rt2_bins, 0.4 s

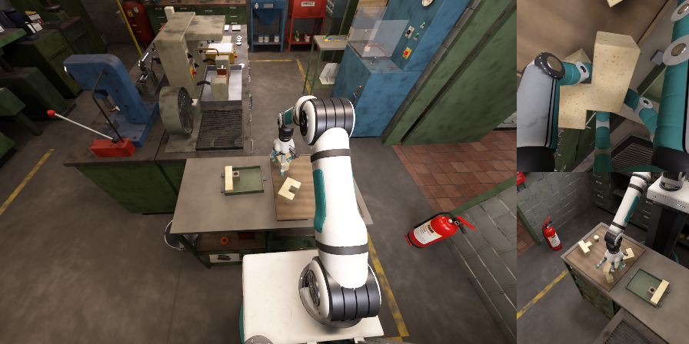R 683 8 121, 0 -1 -100, 44 90 -1, 42, tips 0 -28 145, 100 -33 140, 18 24 146, -17 23 146, -100 -32 140. Base. Camera 18 182 893, 60 -4 -80, -7 -100 0

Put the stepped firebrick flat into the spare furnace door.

0 118 181 128 128 128 98 211 128 128 128 128 128 128 128 128 128 128 128 128 128 128 128 128 128 128
